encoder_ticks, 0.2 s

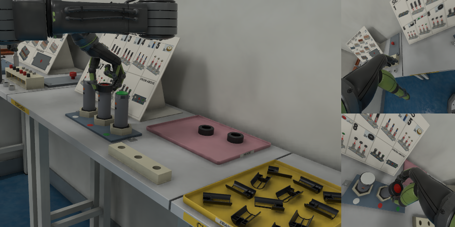R joints 93 47 -98 131 55 -101 115, 417 -193 124, 0 0 -100, 84 -54 -1, 40, tips 15 19 124, 24 74 125, 7 74 125, -10 43 56, -22 42 51. L joints 87 67 -77 140 61 -85 72, 390 217 181, 0 -1 -100, -100 0 0, 96, tips 15 12 123, 21 -106 124, 4 -106 125, -13 -107 122, -28 -104 102. Torso joints 383. Base. Camera -523 -881 422, 85 42 -31, 46 -88 7
3106,2584,932,3541,2671,902,3361,40,15,19,124,24,74,125,7,74,125,-10,43,56,-22,42,51,3035,2813,1167,3641,2745,1077,2871,96,15,12,123,21,-106,124,4,-106,125,-13,-107,122,-28,-104,102,383,0,0,2048

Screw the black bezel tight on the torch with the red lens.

3113,2555,931,3520,2706,859,3436,25,18,42,119,23,62,123,6,64,122,-10,42,56,-21,41,51,3041,2812,1171,3640,2753,1073,2870,96,15,12,123,21,-106,124,4,-106,125,-13,-107,122,-28,-104,102,380,0,0,2048
